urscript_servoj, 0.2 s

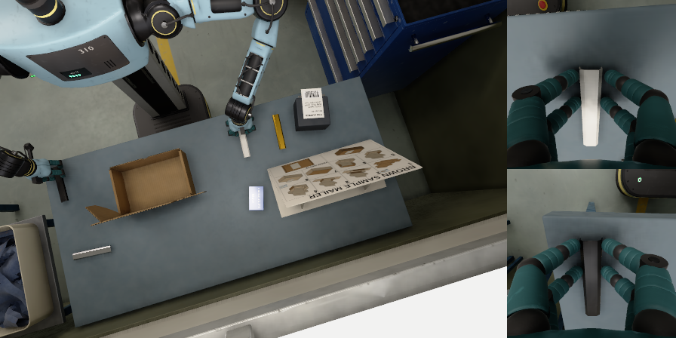R joints 28 94 -73 128 -118 54 132, 270 -366 15, 0 0 -100, -3 100 0, 23, tips 18 -20 131, 19 19 131, -19 19 131, -19 -19 131. L joints 28 89 -68 123 64 -58 -52, 302 360 15, 1 0 -100, 7 100 0, 28, tips 19 22 131, 19 -22 131, -19 -20 131, -19 19 131. Torso joints 739. Base. Camera 601 321 1110, -12 4 -99, 28 96 0
servoj([0.4924, 1.6451, -1.2680, 2.2355, -2.0669, 0.9409, 2.3096]) # right
rq_move(203) # right
set_thumb([0.018, -0.020, 0.131]) # right
set_index([0.019, 0.019, 0.131]) # right
set_middle([-0.019, 0.019, 0.131]) # right
set_ring([-0.019, -0.019, 0.131]) # right
servoj([0.4935, 1.5476, -1.1830, 2.1516, 1.1254, -1.0179, -0.9140]) # left
rq_move(192) # left
set_thumb([0.019, 0.022, 0.131]) # left
set_index([0.019, -0.022, 0.131]) # left
set_middle([-0.019, -0.020, 0.131]) # left
set_ring([-0.019, 0.019, 0.131]) # left
set_torso([0.739])
set_base([0.000, 0.000, 0.0000])

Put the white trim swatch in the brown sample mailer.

servoj([0.4908, 1.6376, -1.2702, 2.2285, -2.0695, 0.9366, 2.3117]) # right
rq_move(241) # right
set_thumb([0.018, -0.016, 0.131]) # right
set_index([0.019, 0.015, 0.131]) # right
set_middle([-0.019, 0.015, 0.131]) # right
set_ring([-0.019, -0.016, 0.131]) # right
servoj([0.4900, 1.5403, -1.1870, 2.1426, 1.1195, -1.0121, -0.9126]) # left
rq_move(237) # left
set_thumb([0.019, 0.017, 0.131]) # left
set_index([0.019, -0.017, 0.131]) # left
set_middle([-0.019, -0.015, 0.131]) # left
set_ring([-0.019, 0.015, 0.131]) # left
set_torso([0.738])
set_base([0.000, 0.000, 0.0002])
